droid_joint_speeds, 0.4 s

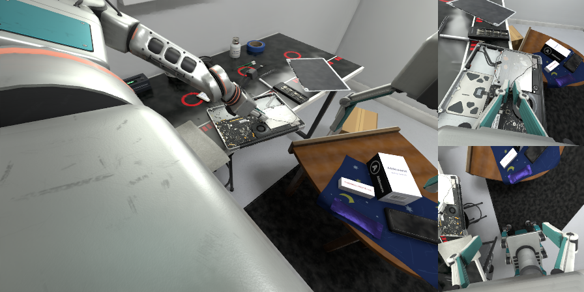R joints 130 4 -95 88 -97 107 -131, 493 47 254, 0 0 -100, 0 -100 0, 144. L joints -49 105 35 124 40 -36 78, 612 383 38, 70 -19 -69, -26 -96 0, 12. Torso joints 184. Camera 160 61 511, 38 50 -78, 80 -61 0

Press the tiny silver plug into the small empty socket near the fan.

[0.00, 0.00, 0.00, 0.00, 0.00, 0.00, 0.00, 0.00, 0.02, -0.01, -0.02, -0.02, 0.02, 0.03, -0.04, 0.92, 0.000]
